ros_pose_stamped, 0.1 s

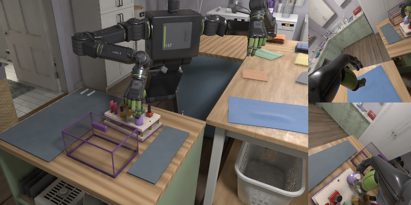R 472 -296 126, 1 0 -100, 87 -49 1, 29, tips 15 25 125, 24 69 125, 6 69 125, -10 40 66, -21 39 59. L 400 250 324, 1 0 -100, -91 42 -1, 32, tips 15 -23 124, 24 -70 125, 7 -70 125, -10 -41 66, -21 -39 60. Base. Camera 1366 -479 698, -83 23 -50, 26 96 1
right_pose: {position: {x: 0.4724, y: -0.2956, z: 0.1259}, orientation: {x: 0.863, y: 0.505, z: 0.004, w: 0.002}}
right_gripper: {position: 0.0290}
right_thumb: {thumb_x: 0.0147, thumb_y: 0.0247, thumb_z: 0.1246}
right_index: {index_x: 0.0240, index_y: 0.0685, index_z: 0.1250}
right_middle: {middle_x: 0.0065, middle_y: 0.0689, middle_z: 0.1249}
right_ring: {ring_x: -0.0098, ring_y: 0.0401, ring_z: 0.0658}
right_little: {little_x: -0.0212, little_y: 0.0392, little_z: 0.0594}
left_pose: {position: {x: 0.4000, y: 0.2496, z: 0.3244}, orientation: {x: -0.538, y: 0.843, z: -0.002, w: 0.003}}
left_gripper: {position: 0.0321}
left_thumb: {thumb_x: 0.0153, thumb_y: -0.0232, thumb_z: 0.1239}
left_index: {index_x: 0.0241, index_y: -0.0704, index_z: 0.1252}
left_middle: {middle_x: 0.0066, middle_y: -0.0704, middle_z: 0.1252}
left_ring: {ring_x: -0.0104, ring_y: -0.0406, ring_z: 0.0663}
left_little: {little_x: -0.0215, little_y: -0.0387, little_z: 0.0600}
base: {forward: 0.0000, left: 0.0000, turn_left: 0.000}

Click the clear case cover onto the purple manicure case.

right_pose: {position: {x: 0.4723, y: -0.2947, z: 0.1409}, orientation: {x: 0.863, y: 0.505, z: 0.003, w: 0.002}}
right_gripper: {position: 0.0293}
right_thumb: {thumb_x: 0.0146, thumb_y: 0.0248, thumb_z: 0.1246}
right_index: {index_x: 0.0239, index_y: 0.0686, index_z: 0.1250}
right_middle: {middle_x: 0.0065, middle_y: 0.0695, middle_z: 0.1251}
right_ring: {ring_x: -0.0098, ring_y: 0.0399, ring_z: 0.0663}
right_little: {little_x: -0.0209, little_y: 0.0391, little_z: 0.0598}
left_pose: {position: {x: 0.4000, y: 0.2496, z: 0.3244}, orientation: {x: -0.537, y: 0.843, z: -0.003, w: 0.002}}
left_thumb: {thumb_x: 0.0154, thumb_y: -0.0232, thumb_z: 0.1238}
left_index: {index_x: 0.0240, index_y: -0.0698, index_z: 0.1251}
left_middle: {middle_x: 0.0065, middle_y: -0.0696, middle_z: 0.1252}
left_ring: {ring_x: -0.0104, ring_y: -0.0407, ring_z: 0.0659}
left_little: {little_x: -0.0213, little_y: -0.0387, little_z: 0.0600}
base: {forward: -0.0002, left: -0.0001, turn_left: 0.000}
